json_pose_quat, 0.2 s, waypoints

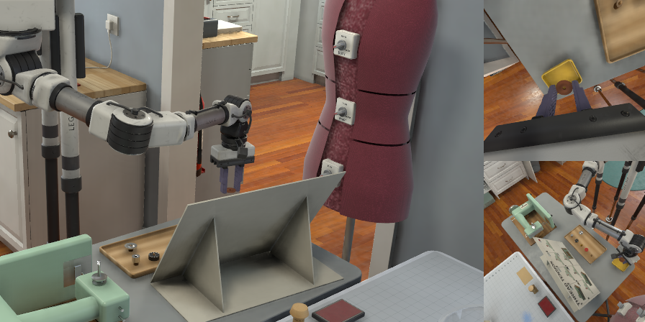R 377 532 92, 0 -1 -100, 9 -100 1, 30. Base. Camera 2052 -250 901, -84 41 -37, 41 91 7
{"arm": {"position": [0.377, 0.532, 0.092], "rotation": [0.003, 0.999, 0.044, 0.001], "gripper": 0.030}, "base": [0.000, 0.000, 0.000]}

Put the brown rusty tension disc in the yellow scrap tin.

{"arm": {"position": [0.372, 0.540, 0.039], "rotation": [0.000, 0.999, 0.043, 0.001], "gripper": 0.028}, "base": [-0.001, 0.000, 0.000]}
